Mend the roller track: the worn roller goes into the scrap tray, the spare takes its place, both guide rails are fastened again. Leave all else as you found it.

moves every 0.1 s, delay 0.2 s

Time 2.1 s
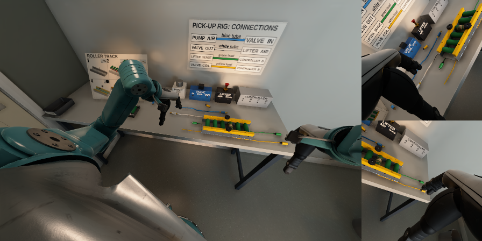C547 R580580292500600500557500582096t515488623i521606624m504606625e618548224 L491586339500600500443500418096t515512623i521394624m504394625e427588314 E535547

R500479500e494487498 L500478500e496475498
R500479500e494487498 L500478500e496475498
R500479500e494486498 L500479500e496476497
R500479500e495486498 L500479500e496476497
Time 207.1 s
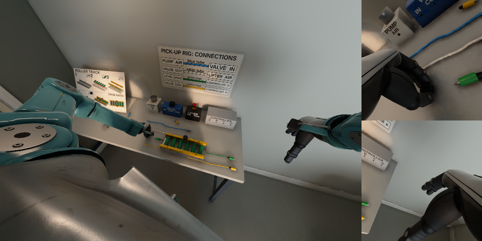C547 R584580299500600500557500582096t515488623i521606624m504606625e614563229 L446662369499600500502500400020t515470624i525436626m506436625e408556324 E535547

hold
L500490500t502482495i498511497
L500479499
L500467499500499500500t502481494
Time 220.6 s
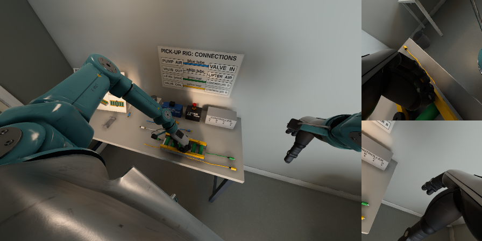C547 R584580299500600500557500582096t515488623i521606624m504606625e614563229 L502649334500600501413500550020t516472624i524438625m506437625e439547339 E535547

L501500501500546500500
L501500500500528500500
L502500500500510500500
Lt499481494i499508498m500507497
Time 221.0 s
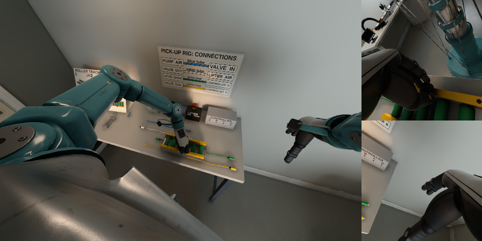C547 R584580299500600500557500582096t515488623i521606624m504606625e614563229 L501649334500600500463500593020t516471624i524438625m506437625e448554339 E535547

hold
hold
Le494509498
L501500500500500500500e489516496
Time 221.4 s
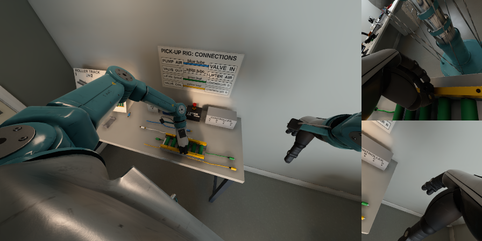C547 R584580299500600500557500582096t515488623i521606624m504606625e614563229 L501649334500600500466500594020t516471624i524438626m506436625e449554339 E535547

Le487520494
Le488519493
Le490519493
Le491519493
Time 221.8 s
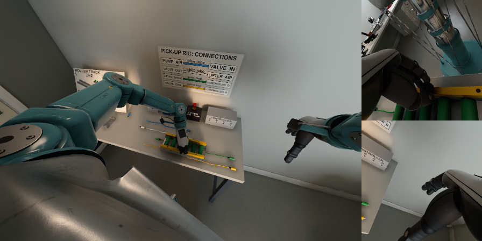C547 R584581299500600500557500582096t515488623i521606624m504606625e614563229 L501649334500600500467500594020t516471624i524438626m506436625e444561337 E535547

Le492520492
Le493520491
Le494520490
Le496521489
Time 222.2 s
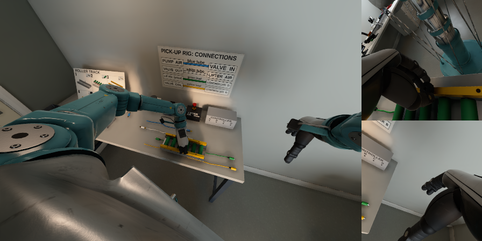C547 R584580299500600500557500582096t515488623i521606624m504606625e614563229 L501649334500600500467500594020t516471624i524438626m506436625e440569333 E535547

Le497521489
Le498521488
Le500521487
Le501521486
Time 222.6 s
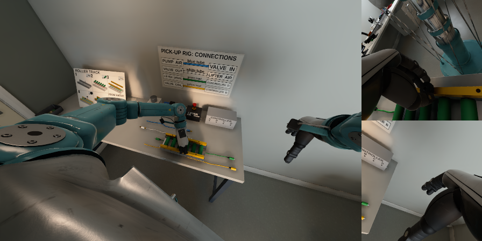C547 R584581299500600500557500582096t515488623i521606624m504606625e614563229 L501649334500600500467500594020t516471624i524437626m506436625e438578328 E535547

L502500500e503521486
Le505521485
Le507521484
Le508521483
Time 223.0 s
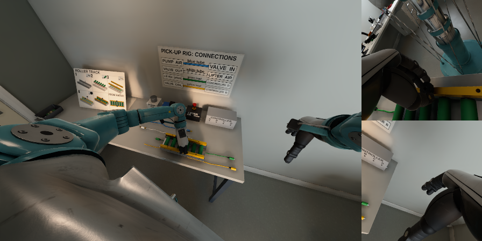C547 R584581299500600500557500582096t515488623i521606624m504606625e614563229 L501649334500600500467500594020t516471624i525437626m506436625e439587322 E535547

Le510520483
Le513519482
Lt499489497i499505498m500505498e512516484
L501500500501499500500t500498500i500501500m500501500
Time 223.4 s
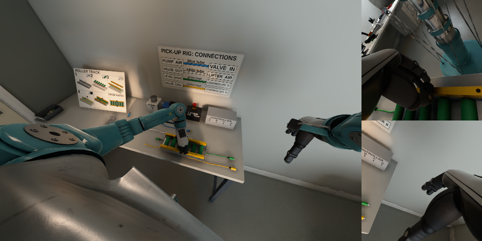C547 R584580299500600500557500582096t515488623i521606624m504606625e614563229 L501649334500600500467500594020t516471624i525437626m506436625e443595315 E535547

Lt500501500i500499500m500499500
L501499500500498500500t500501500i500498500m500499500
L501498500500489500500t500502500i500498500m500498500
L501497500500468500500t500502500i500498500m500497500
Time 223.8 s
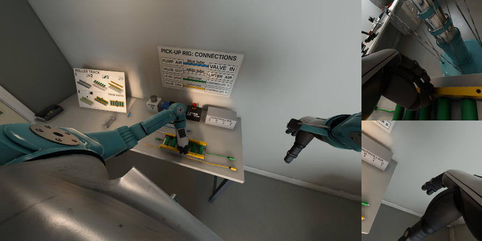C547 R584580299500600500557500582096t515488623i521606624m504606625e614563229 L501649334500600500465500594023t516473625i525436626m506434625e444597313 E535547

L500497499500450500500t500505500i500493500m500495500e469516469
L499499499500442500500i499494500
L500500500500441499500t500502500e473519452
L500500501501441499500
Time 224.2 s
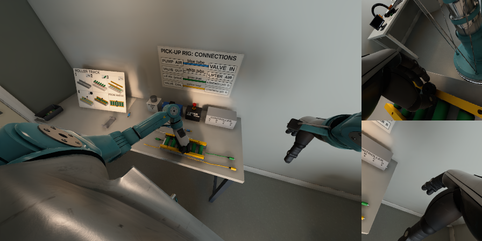C547 R584580299500600500557500582096t515488623i521606624m504606625e614563229 L502648334499600500422499563031t516477625i525431626m506430625e433603301 E535547

L500500500501441500500
L500500499500441500500e510519439
L500500500500441499500e525518438
L500500501501453499500e522511456
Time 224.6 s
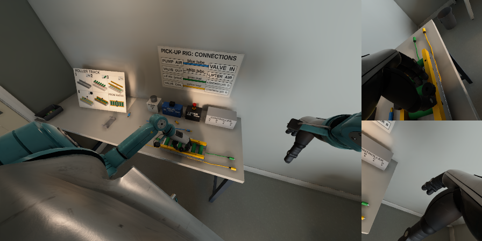C547 R584580299500600500557500582096t515488623i521606624m504606625e614563229 L502648334499600500402499480034t516478624i524428626m506429625e431611278 E535547

L500499500501477500500
L500500500500494500500
hold
hold
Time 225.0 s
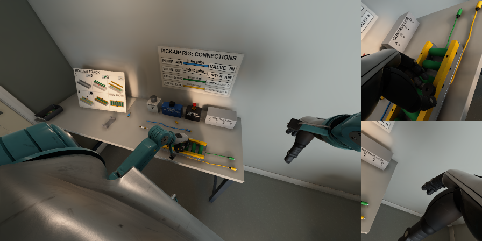C547 R584580299500600500557500582096t515488623i521606624m504606625e614563229 L501648334501600500426500433034t516478625i524428626m506429625e436614266 E535547

hold
hold
L500502499501501501500t500497500i500503500m500502500
L500504499t500494500i500507500m500505500e496499501
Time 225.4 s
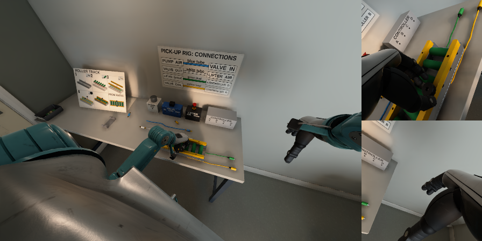C547 R584580299500600500557500582096t515488623i521606624m504606625e614563229 L501648334501600500426500433034t516478625i524428626m506429625e436614266 E535547

L500504499500502501500m500505500
Lt499495500i500507500m500505500
L500500500500502500500t499495500i500507500m500505500
Lt500499499i500502499m500501499
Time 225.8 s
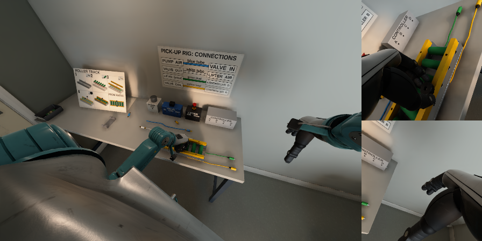C547 R584580299500600500557500582096t515488623i521606624m504606625e614563229 L501649334499600500425500434024t516473625i524435626m506433625e435613267 E535547

L500500500500501500500t501492498i499504498m500503498
L499501500500505500500t501485495i498507497m500506497
L500500500500524500500t501481494i498510497m500508497e491496518
L500500500500544500500t501483495m500508497
